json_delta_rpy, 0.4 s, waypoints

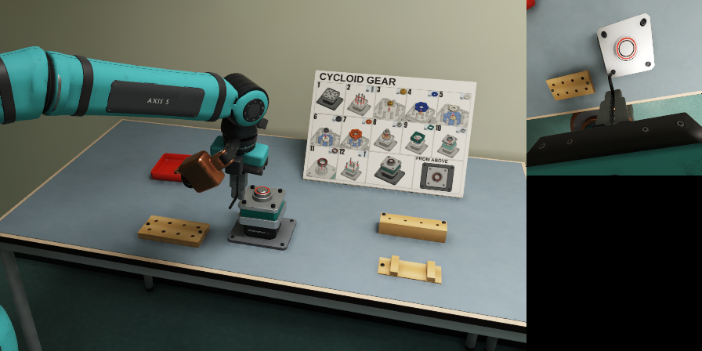R 476 -349 145, 12 8 -99, -12 -99 -9, 4. Camera -499 -557 749, 86 14 -49, 15 -99 -1

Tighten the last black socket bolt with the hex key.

{"arm": {"position": {"x": 2.8, "y": -8.1, "z": 4.9}, "rotation": {"roll": -0.2, "pitch": -0.1, "yaw": 11.7}, "grip": 0.00}}
